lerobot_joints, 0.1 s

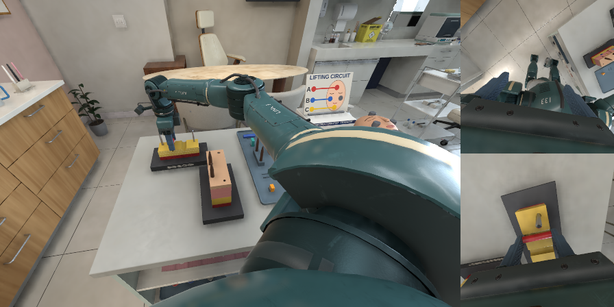R joints 88 39 -95 51 -88 84 -37, 599 -370 966, 0 0 -100, 75 -67 0, 55. L joints 152 33 -90 94 -32 115 -105, 257 131 1387, 0 0 -100, 0 -100 0, 110. Torso joints 439. Base. Head -52 40. Camera 82 -67 1377, 47 -60 -64, -79 -62 0
{"right_j1.pos": 87.8, "right_j2.pos": 39.1, "right_j3.pos": -94.7, "right_j4.pos": 50.5, "right_j5.pos": -87.6, "right_j6.pos": 84.4, "right_j7.pos": -36.8, "right_grip.pos": 50, "left_j1.pos": 151.7, "left_j2.pos": 33.4, "left_j3.pos": -90.2, "left_j4.pos": 94.1, "left_j5.pos": -31.8, "left_j6.pos": 115.3, "left_j7.pos": -105.0, "left_grip.pos": 100, "t1.pos": 439.0, "forward.pos": 0.0, "left.pos": 0.0, "turn_left.pos": 0.0, "pan.pos": -51.9, "tilt.pos": 39.9}

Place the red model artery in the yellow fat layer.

{"right_j1.pos": 87.4, "right_j2.pos": 39.0, "right_j3.pos": -94.7, "right_j4.pos": 50.4, "right_j5.pos": -87.7, "right_j6.pos": 83.9, "right_j7.pos": -36.9, "right_grip.pos": 38, "left_j1.pos": 151.7, "left_j2.pos": 33.4, "left_j3.pos": -90.2, "left_j4.pos": 94.1, "left_j5.pos": -31.8, "left_j6.pos": 115.3, "left_j7.pos": -105.0, "left_grip.pos": 100, "t1.pos": 439.0, "forward.pos": 0.0, "left.pos": 0.1, "turn_left.pos": 0.0, "pan.pos": -51.9, "tilt.pos": 39.9}
